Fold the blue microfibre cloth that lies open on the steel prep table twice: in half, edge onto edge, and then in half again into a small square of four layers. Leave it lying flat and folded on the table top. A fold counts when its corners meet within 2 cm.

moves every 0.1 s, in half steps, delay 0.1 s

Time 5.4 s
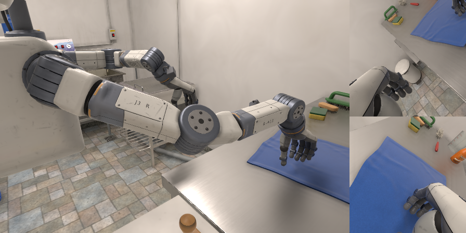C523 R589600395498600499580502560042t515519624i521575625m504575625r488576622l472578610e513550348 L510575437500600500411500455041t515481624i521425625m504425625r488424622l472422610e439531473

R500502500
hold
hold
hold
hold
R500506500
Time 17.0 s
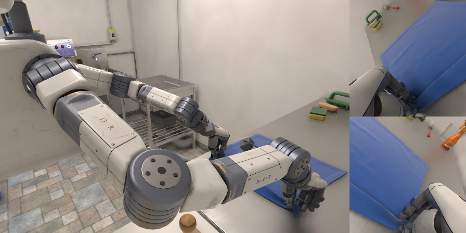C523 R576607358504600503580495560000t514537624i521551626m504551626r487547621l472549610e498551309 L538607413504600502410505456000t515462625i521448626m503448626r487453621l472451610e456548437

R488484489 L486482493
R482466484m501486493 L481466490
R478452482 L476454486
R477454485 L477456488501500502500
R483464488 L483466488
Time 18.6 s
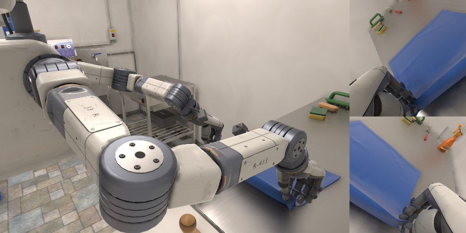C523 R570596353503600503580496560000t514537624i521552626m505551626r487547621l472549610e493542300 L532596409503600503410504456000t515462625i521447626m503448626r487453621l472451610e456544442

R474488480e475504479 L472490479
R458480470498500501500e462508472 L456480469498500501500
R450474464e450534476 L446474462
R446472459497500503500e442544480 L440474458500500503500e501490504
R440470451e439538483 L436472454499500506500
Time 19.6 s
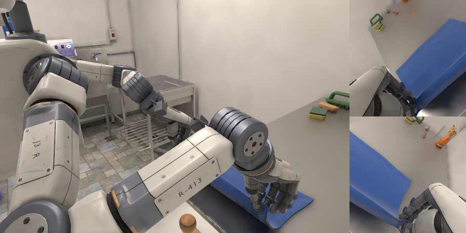C523 R543583334501600500580499560000t514537624i521552626m505551626r487547621l472549610e467556292 L504583389501600500411501455000t515462625i521447626m503448626r487453621l472451610e457540442

R481492487 L481492487
hold
hold
hold
hold
hold
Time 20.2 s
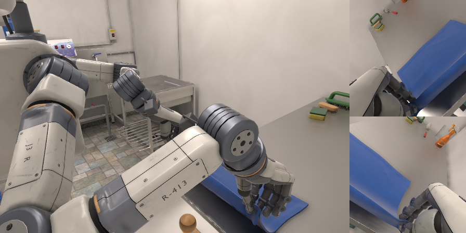C523 R540582332501600500580499560000t514537624i521552626m505551626r487547621l472549610e464557291 L501582387500600500411500455000t515462625i521447626m503448626r487453621l472451610e458539441

R514500514 L512502511
R527502527 L526502523
R540504540500498500500 L542504533
R549508548 L550508539
R556512553501498502500 L557512544500498500500
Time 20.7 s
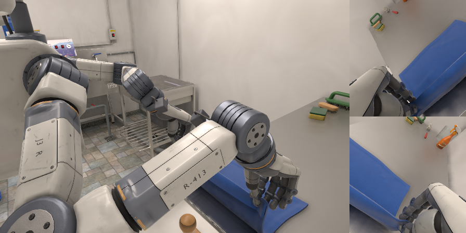C523 R548583339500600500580500560000t514537624i521551626m505551626r487547621l472549610e474553292 L509583393500600501411500455000t515462625i521447626m503448626r487453621l472451610e457539443

R557518554 L562516547
R559522553502498499500e564444515 L564522546e498498507
R556526550502498499500 L561526543e498498504
R543526537 L546526535
R528526528503498500500 L533524525499500498500
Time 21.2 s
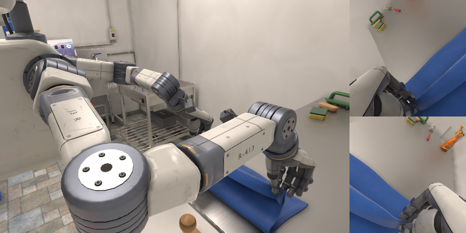C523 R563589351499600499579501561000t514537624i521551626m505552626r487547621l472549610e490537296 L524589404499600501411499454000t515462625i521447626m503448626r487453621l472451610e457539444

R521524519 L528522518
R521526516 L525524518
R523532515500502500500 L524532517
R518542522501500502500 L520534515
R515534516 L517530512
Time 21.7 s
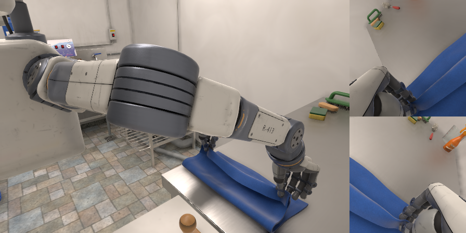C523 R569596355500600500579500561000t514537624i521551626m505552626r487547621l472549610e502516307 L530597409499600500411499454000t515462625i521447626m503448626r487453621l472451610e457542442

R511522507 L512520508
R505510503 L505510503
hold
L500500500500498500500
hold
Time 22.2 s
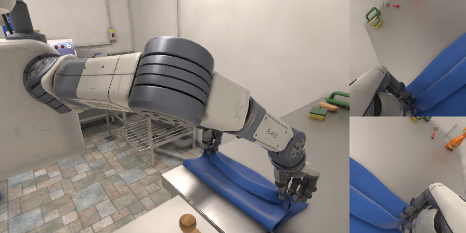C523 R571599356500600500579500561000t514537624i521551626m505552626r487547621l472549610e504516310 L532600410499600500411500454000t515462625i521448626m503448626r487453621l472451610e457543441

hold
hold
R499500498502500499500t506538480i498480490m500488493r500501501l500501500 L500500497500500497500t505462479i498523489m501510494r500499500l500499500
R497500500503500497500t503521491i499494496m499499497r499510502l499507501 L500500497503500495500t503479490i499509496m501499498r499491501l499493501
R497500497506500492500t501496499i500514500m498512500r499522501l498520501 L497500497505500491500t501505499i500487501m501488500r499480501l498479501
R496498495508500488500t501482500i500519500m498522499r499525500l498525500 L496498495505500488500t500519500i500479499m501483500r500477501l500474500
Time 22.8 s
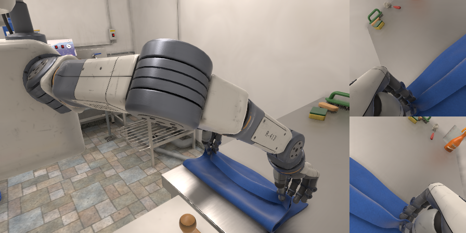C523 R570599356503600503579496561003t514538623i521556626m504556626r487557623l471557611e503517308 L532599409504600502411504454003t515461624i521444627m504443625r486444622l471443611e456544441

R492494494511500486500t501477501i500520499m500521499r501518499l501516499 L491496492509500485500t500523501i500479499m500479500r501485500l501481499e491522505
R489494493513500484500t500483500i500514499r501509499l501508499 L490496490509500482500t500517500i500486498m500487500r501490499e488530504
R488496492513500484500t500494500i500506500m500504500l502505499e446584446 L490498490507500484500t500506500i500495500r501494499l501496499e487530503
R489498493511500486500e438606453 L488500492509500485500e488526502
R491504489510502487500e450582471 L490506490509500485500t500499500i500501500e487528497
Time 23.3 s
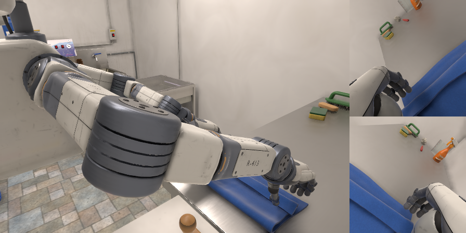C523 R568598355517598513577479560044t515517624i521576625m504576625r487575622l473577609e491533296 L530599407518598510413521455044t515483624i521424626m504424625r488425622l472423609e454550443

R494516492508500488500t500501500i500499500e467550485 L493516495507500486500e488532495
R500522500508500491500 L501520502507500489500e489526493
R514516511 L513514510e492518494
R527506517e524504519 L527504517
R536500519e516530523 L533500525
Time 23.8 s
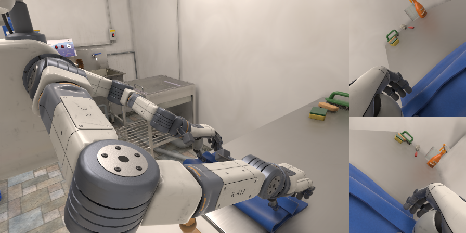C523 R570602356523596518576470558042t515518624i521575625m504576625r487575622l473578609e490540297 L532602409526596514415529456042t515482624i521425625m504424625r488424622l472422609e452556441

R537500524 L537498526
R541498528 L541500528
R544496531 L544498531
R540496530 L540496530
R536492528 L534492526
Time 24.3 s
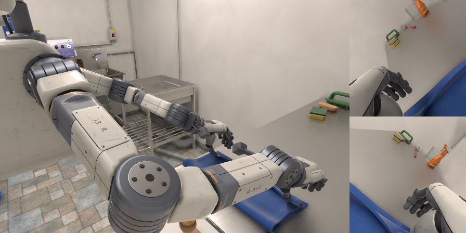C523 R581602364522596518575471559042t515518624i521575625m504576625r487575622l473578609e495552307 L543602417525596514415529456042t515482624i521425625m504424625r488424622l472422609e454553438

R531480522500502497500 L528480521
R521468516499504498500 L518466519
R504462512498512501500 L491454518
R488460510498520504500 L464444519e487482563
R477456513497524503500 L443432526e479474579
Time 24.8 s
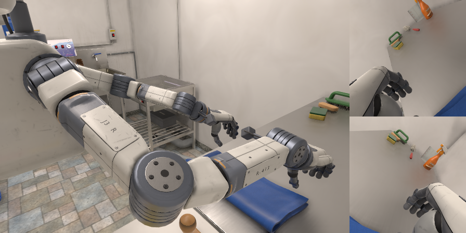C523 R584594368523596515580473553042t515518624i521575625m504576625r487575622l473578609e498551310 L543591422526596514415530456042t515482624i521425625m504424625r488424622l472422609e454548444

R473458517497526503500 L433430529e475460583
R468466521498530504500 L428440533500500503500e471462575
R465476523499532506500 L429456537498498507500e468476562
R465484523499534506500 L435468538495496509500e465484555
R466488525501536504500 L435476538493494511500
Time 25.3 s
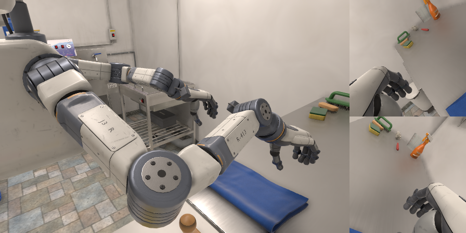C523 R575586374522597507593477530042t515518624i521575625m504576625r487575622l473578609e498553311 L526577431524596513415527454042t515482624i521425625m504424625r488424622l472422609e446541463

R462492529501536504500 L427478544495494512500
R457496533501536507500 L420478547495494512500
R453498534501536507500 L417476550493494511500
R451498535499538508500 L417478550495494512500e441486548
R449500536499538508500 L421480546495494512500e443484541
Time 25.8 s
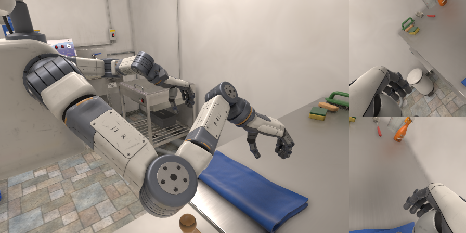C523 R563585383517598501598483496042t515518624i521575625m504576625r487575622l473578609e501562324 L504570443514599508416516449042t515482624i521425625m504424625r488424622l472422609e432539477

R449502536499536506500 L430482541496494511500e445482537
R449502536501536507500 L435484540495494509500e443484534
R454502532501534507500 L441486535496494508500e449490526
R469504522501522504500e506504542 L461490524
R483504511500512503500e507494518 L479496512
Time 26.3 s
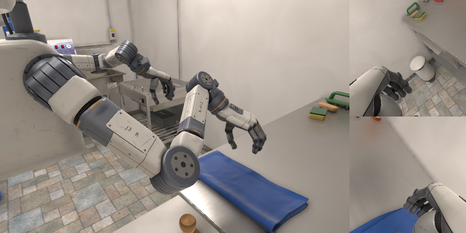C523 R551585392513599497594487467042t515518624i521575625m504576625r487575622l473578609e503567341 L488566453507600505417509444042t515482624i521425625m504424625r488424622l472422609e419535485

R488498517501506502500e518476506 L486498509498500501500
R488494533504500499500e542436494 L486498509
R488500517501504502500e555400479 L485498510498498501500
R490510490498514504500e542414479 L485498507500498503500
R490510488499516506500e519458495 L487496506
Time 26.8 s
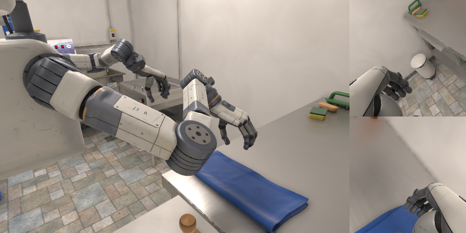C523 R548585395512599496591488460042t515518624i521575625m504576625r487575622l473578609e512551339 L484565455506600504418507444042t515482624i521425625m504424625r488424622l472422609e414535487

R488504502501510504500e508486509 L485496510
R478504518503512503500e515464521 L477496516498498501500
R468506524503520503500e522440536 L468496518497498503500
R462506526501528504500e521434550 L462494523498498504500
R456508528502532506500e514440561 L456492525497496505500
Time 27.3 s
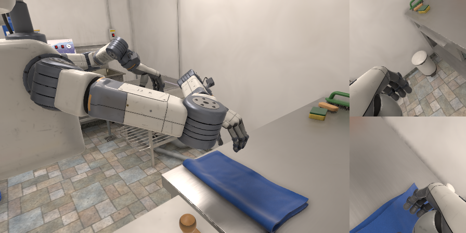C523 R541587399508600496583491444042t515518624i521575625m504576625r487575622l473578609e516539347 L477564460504600504418505442042t515482624i521425625m504424625r488424622l472422609e406534489

R451508532502534506500e506448565 L453490528495496504500
R451508532502534506500e499462565 L455490527497498503500
R454508530501532504500e494474562 L456494525498498504500
R462506526503526503500e492484550 L464494522498498504500
R470504520503520503500e494488536 L473494517498496504500
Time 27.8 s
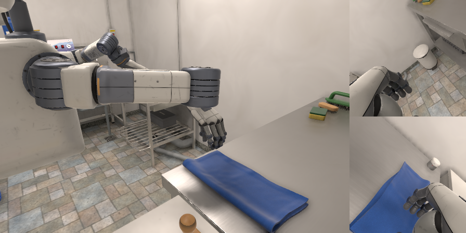C523 R529588407504600496563495422042t515518624i521575625m504576625r487575622l473578609e516530363 L465562467501600501420501440042t515482624i521425625m504424625r488424622l472422609e391531490

R483504511501512502500e497492518 L485498510
R495500504501504502500e500498503 L495498504
L500498500500500500500
L500500500
hold
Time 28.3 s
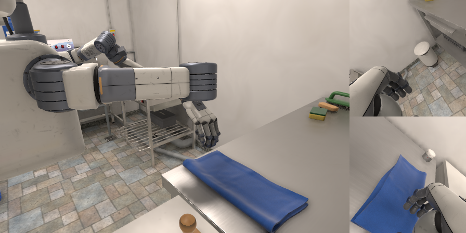C523 R527589408503600497558496419042t515518624i521575625m504576625r487575622l473578609e516529365 L463561468500600500421500439042t515482624i521425625m504424625r488424622l472422609e389531490

R500504500
R503516497e500496500
R505532493498498501500e500492503
R508546491e500494500
R510554490500496500500e500504500
R506552492e498516501
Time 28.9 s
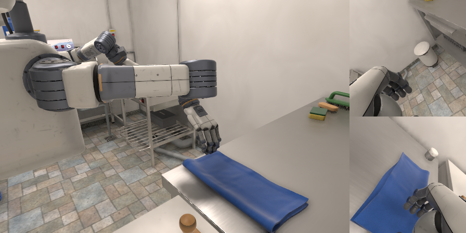C523 R528597407502600497559496419042t515518624i521575625m504576625r487575622l473578609e516529366 L463562468500600500421500439042t515482624i521425625m504424625r488424622l472422609e389531490

R502544496e497522505
R502534499e497516505
R500524500
R500510500
hold
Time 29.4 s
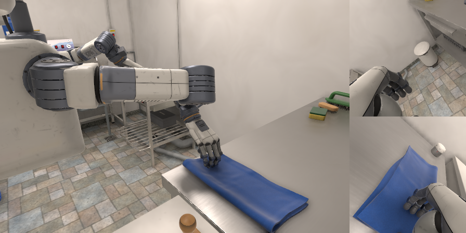C523 R529606406503600497560496420042t515518624i521575625m504576625r487575622l473578609e515532367 L463561468500600500421500439042t515482624i521425625m504424625r488424622l472422609e389531490

hold
R500502500
R500504500
hold
R500504500
R500506500t499500501
Rm500499500
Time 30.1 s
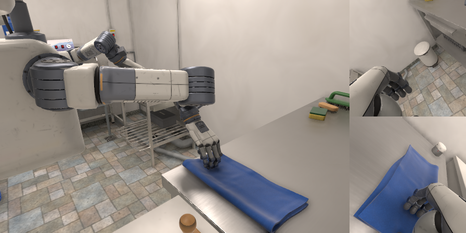C523 R529606406503600497560496420042t515519624i521575625m504576625r487575622l473578609e515533367 L463561468500600501421500439042t515482624i521425625m504424625r488424622l472422609e389530490

hold
R499506498
Rt500499500
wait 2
Rt500505500i500495500m500495500r500495500l500495500
hold
Rt500505500i500495500m500495500r500495500l500495500
Rt500505500i500495500m500495500r500495500l500495500
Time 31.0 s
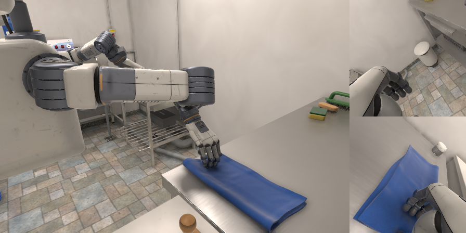C523 R529606406503600497560496420033t515522625i521571625m504571625r487571622l473573609e515533366 L463561468500600500421500439042t515482624i521425625m504424625r488424622l472422609e389531490

R499508498t500505500i500495500m500495500r500495500l500495500
Rt500505500i500495500m500495500r500495500l500495500
Rt500506500i500495500m500495500r500495500l500495500
Rt500506500i500495500m500495500r500495500l500495500
R502506499t500506500i500494500m500495500r500495500l500495500
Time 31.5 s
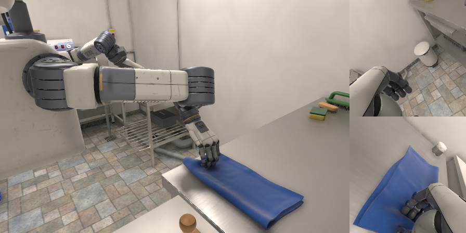C523 R529606406503600497560496420020t514529625i521563626m504563625r487563622l473565609e515533366 L463561468500600500421500439042t515482624i521425625m504424625r488424622l472422609e389530490

Rt501506500i500494500m500495500r500495500l500495500
Rt501506500i500494500m500495500r500495500l500495500
R499508498t501507500i500493500m500494500r500495500l500495500
Rt501505499i500492499m500494499r500494500l500495500
R499506498t501502499i500491499m500494499r500494500l500495500
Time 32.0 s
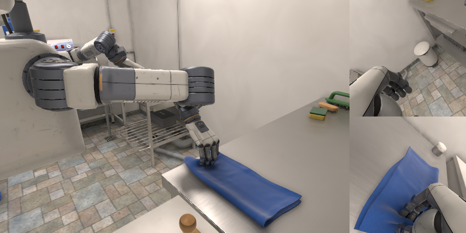C523 R529606406503600497560496420009t515534625i521557627m504557626r487555622l473557609e515533367 L463561468500600500421500439042t515482624i521425625m504424625r488424622l472422609e389530490

Ri500491498m500493499r500494500l500495500
Ri499496498r500494500l500495500
Rm500494499l500495500
Ri499499499m500493499
Rt501513497i499492498m501496498
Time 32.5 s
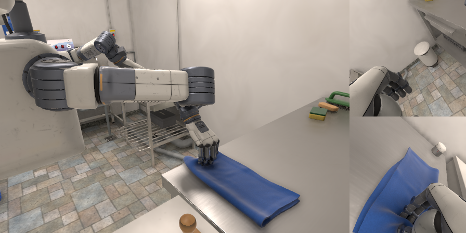C523 R529606406503600497560496420007t515531625i521554626m503552626r487548622l473550609e515533366 L463561468500600500421500439042t515482624i521425625m504424625r488424622l472422609e389530490

Rt503528489i499484494m501493495
Rt505541480i498476489m502489493
R500508500t506543478i498476488m501487493
hold
hold
